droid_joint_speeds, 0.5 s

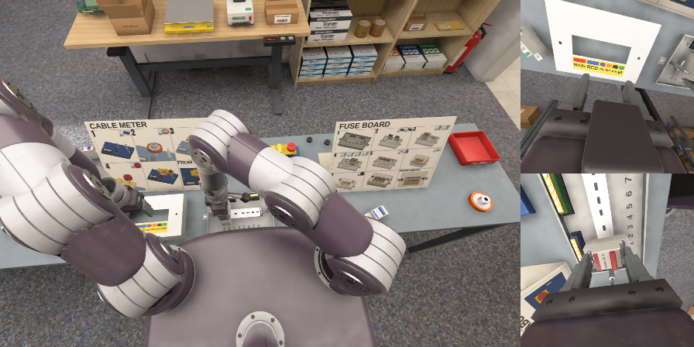R joints -50 63 11 96 1 9 -42, 306 105 73, 0 0 -100, -100 -1 0, 58. L joints 38 35 22 123 -81 0 43, 279 363 171, 0 0 -100, 1 -100 0, 64. Torso joints 856. Base. Camera 5 -2 912, 46 -4 -89, -8 -100 0

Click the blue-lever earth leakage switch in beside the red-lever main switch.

[0.00, -0.07, 0.00, 0.05, -0.01, 0.02, 0.01, 0.42, 0.00, 0.00, 0.01, 0.00, 0.00, 0.00, 0.00, 0.32, 0.000, 0.000, 0.000, 0.000]
